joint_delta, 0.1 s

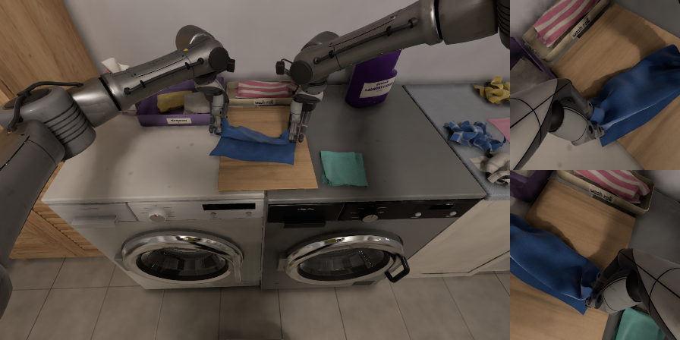R joints 105 40 -117 89 115 -49 67, 671 -105 75, -54 19 -82, 82 -10 -56, 0, tips 18 45 135, 26 55 136, 6 53 135, -11 51 131. L joints 73 34 -61 74 80 -88 42, 707 105 72, -57 2 -82, -80 21 56, 0, tips 18 -45 135, 23 -56 136, 7 -51 136, -11 -52 131. Torso joints 702. Base. Head 0 49. Camera 136 0 548, 65 0 -76, 0 -100 0

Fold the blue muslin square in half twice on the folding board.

R500501492523488515519500t503522490i496485494m500494497 L488508499523496503511500t502478491i498516494m499506497r500499500 B500500500
